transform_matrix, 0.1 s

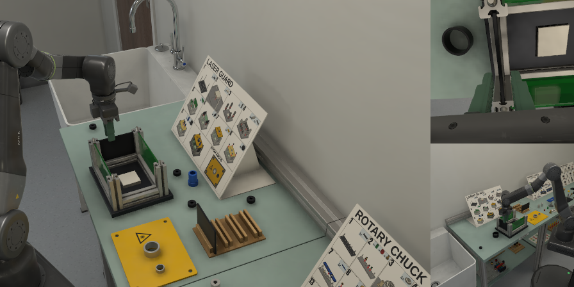R 526 186 1017, 0 0 -100, -35 -94 0, 22. Base. Camera -224 -1004 1923, 59 58 -57, 69 -72 -1
matrix: 0.938 -0.347 -0.003 0.526 -0.347 -0.938 0.002 0.186 -0.003 -0.001 -1.000 1.017; gripper: 0.022
base: 0.000 0.000 0.000

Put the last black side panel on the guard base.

matrix: 0.957 -0.289 -0.004 0.524 -0.289 -0.957 0.001 0.170 -0.004 0.000 -1.000 1.046
